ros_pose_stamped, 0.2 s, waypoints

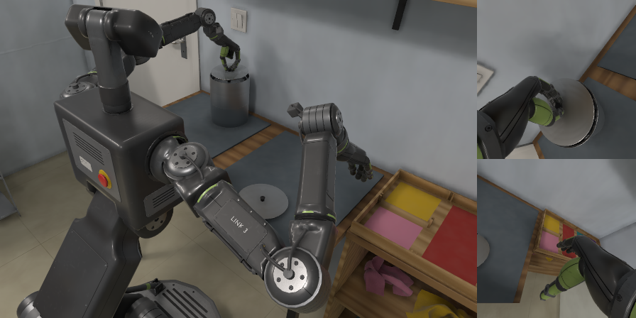R 312 -428 1070, 0 0 -100, 96 -29 0, 96, tips 15 -12 123, 21 106 124, 4 106 125, -13 107 122, -28 104 102. L 685 267 1043, -6 0 -100, -92 38 6, 8, tips 15 -36 123, 23 -58 124, 6 -58 124, -10 -43 56, -22 -42 51. Base. Camera -352 -688 1611, 61 53 -59, 66 -75 2
right_pose: {position: {x: 0.3115, y: -0.4282, z: 1.0697}, orientation: {x: -0.805, y: -0.594, z: 0.000, w: 0.002}}
right_gripper: {position: 0.0960}
right_thumb: {thumb_x: 0.0150, thumb_y: -0.0120, thumb_z: 0.1231}
right_index: {index_x: 0.0211, index_y: 0.1056, index_z: 0.1242}
right_middle: {middle_x: 0.0040, middle_y: 0.1062, middle_z: 0.1253}
right_ring: {ring_x: -0.0125, ring_y: 0.1067, ring_z: 0.1216}
right_little: {little_x: -0.0281, little_y: 0.1044, little_z: 0.1022}
left_pose: {position: {x: 0.6847, y: 0.2665, z: 1.0429}, orientation: {x: 0.555, y: -0.831, z: -0.018, w: 0.025}}
left_gripper: {position: 0.0076}
left_thumb: {thumb_x: 0.0148, thumb_y: -0.0358, thumb_z: 0.1233}
left_index: {index_x: 0.0230, index_y: -0.0583, index_z: 0.1240}
left_middle: {middle_x: 0.0060, middle_y: -0.0585, middle_z: 0.1239}
left_ring: {ring_x: -0.0102, ring_y: -0.0425, ring_z: 0.0562}
left_little: {little_x: -0.0219, little_y: -0.0419, little_z: 0.0510}
base: {forward: 0.0000, left: 0.0000, turn_left: 0.000}

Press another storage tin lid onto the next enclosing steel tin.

right_pose: {position: {x: 0.3114, y: -0.4282, z: 1.0697}, orientation: {x: -0.804, y: -0.594, z: -0.001, w: 0.001}}
left_pose: {position: {x: 0.6844, y: 0.2678, z: 1.0347}, orientation: {x: 0.555, y: -0.831, z: -0.025, w: 0.033}}
left_gripper: {position: 0.0000}
left_thumb: {thumb_x: 0.0150, thumb_y: -0.0472, thumb_z: 0.1196}
left_index: {index_x: 0.0221, index_y: -0.0530, index_z: 0.1222}
left_middle: {middle_x: 0.0058, middle_y: -0.0525, middle_z: 0.1213}
left_ring: {ring_x: -0.0104, ring_y: -0.0428, ring_z: 0.0561}
left_little: {little_x: -0.0215, little_y: -0.0419, little_z: 0.0510}
base: {forward: -0.0001, left: -0.0001, turn_left: 0.000}
